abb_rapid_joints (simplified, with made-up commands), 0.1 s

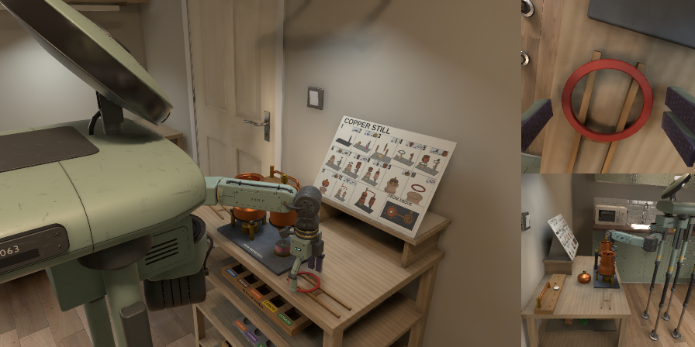R joints -69 93 89 121 -92 -89 23, 638 61 23, 0 0 -100, 96 27 0, 108. Torso joints 618. Base. Camera -3 -577 715, 56 74 -38, 80 -61 0
MoveAbsJ [-68.9,92.5,89.5,120.8,-92.5,-89.1,22.5], v10, fine, tool0;
g_MoveTo 108.1;
Set_torso [618.4];
Set_base [0.0,0.0,0.0];

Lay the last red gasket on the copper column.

MoveAbsJ [-69.1,92.4,89.7,121.0,-92.1,-88.9,22.5], v30, fine, tool0;
Set_base [0.0,0.1,0.0];
